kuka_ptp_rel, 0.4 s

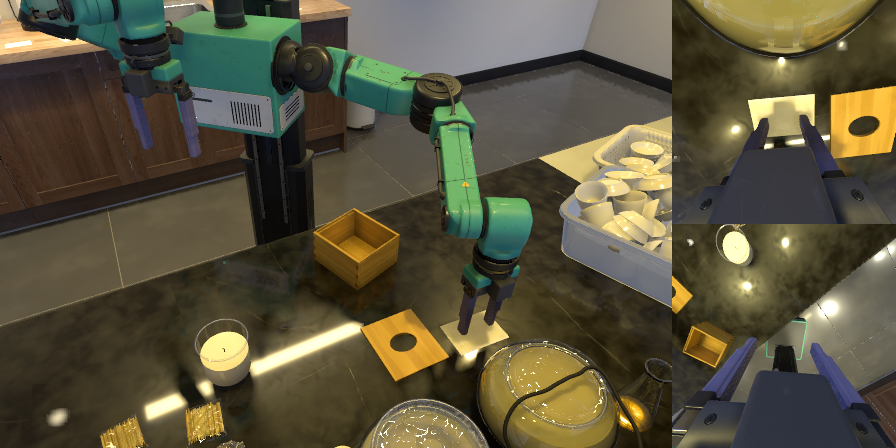R joints 124 9 -98 71 -58 99 -118, 387 54 307, 0 0 -100, 0 -100 0, 80. L joints 24 85 -35 74 88 -78 27, 361 595 28, 0 0 -100, 65 -76 0, 45. Torso joints 780. Camera 951 527 673, -75 -25 -62, -31 95 0

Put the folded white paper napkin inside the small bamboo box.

R: PTP_REL {A1 -0.04, A2 -0.17, A3 -0.05, A4 -0.24, A5 0.00, A6 0.02, A7 -0.08}
L: PTP_REL {A1 -1.60, A2 -0.61, A3 -0.92, A4 -0.20, A5 -0.36, A6 2.86, A7 0.21}
L: GRIP(41.0)
